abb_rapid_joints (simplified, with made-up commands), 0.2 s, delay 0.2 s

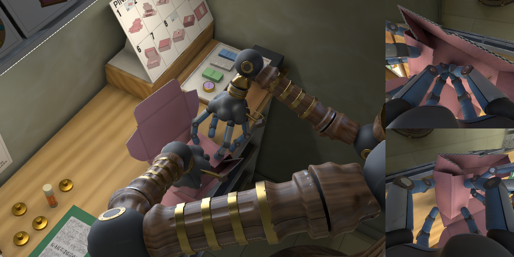R joints -59 2 54 112 24 -104 -23, 547 -73 856, 7 43 -90, 80 51 31, 98, tips 0 -59 179, 58 0 179, 0 58 179, -59 0 179. L joints 42 75 -129 106 62 -30 43, 558 36 824, 10 -48 -87, -81 48 -35, 0, tips 0 7 179, 9 -2 180, 1 -12 180, -9 -3 180. Torso joints 459. Base. Camera 171 737 1983, 32 -56 -77, -85 -53 4
T_ROB_R: MoveAbsJ [-59.3,1.7,54.4,111.8,24.4,-104.4,-22.6], v10, fine, tool0;
T_ROB_R: g_MoveTo 97.7;
T_ROB_R: Set_thumb [0.0,-58.9,178.7];
T_ROB_R: Set_index [58.5,0.1,178.7];
T_ROB_R: Set_middle [0.3,58.4,178.7];
T_ROB_R: Set_ring [-58.5,-0.1,178.8];
T_ROB_L: MoveAbsJ [41.7,75.4,-128.7,106.4,62.1,-30.0,42.8], v10, fine, tool0;
T_ROB_L: g_MoveTo 0.0;
T_ROB_L: Set_thumb [0.0,6.7,178.9];
T_ROB_L: Set_index [9.3,-2.2,180.1];
T_ROB_L: Set_middle [0.7,-12.3,180.1];
T_ROB_L: Set_ring [-8.6,-3.0,180.0];
Set_torso [459.0];
Set_base [0.0,0.0,0.0];

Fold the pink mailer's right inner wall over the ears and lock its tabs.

T_ROB_R: MoveAbsJ [-56.4,-2.3,56.3,110.9,39.9,-99.0,-24.8], v80, fine, tool0;
T_ROB_R: g_MoveTo 100.3;
T_ROB_R: Set_thumb [0.0,-59.7,178.7];
T_ROB_R: Set_index [59.1,-0.5,178.8];
T_ROB_R: Set_middle [-0.8,59.9,178.7];
T_ROB_R: Set_ring [-59.3,0.0,178.8];
T_ROB_L: MoveAbsJ [41.5,75.2,-129.0,105.9,62.2,-30.1,42.7], v20, fine, tool0;
T_ROB_L: Set_thumb [0.0,-17.0,162.7];
T_ROB_L: Set_index [-26.5,-0.5,152.8];
T_ROB_L: Set_middle [0.4,23.8,153.4];
T_ROB_L: Set_ring [27.3,0.0,152.8];
Set_base [-0.1,0.0,0.0];
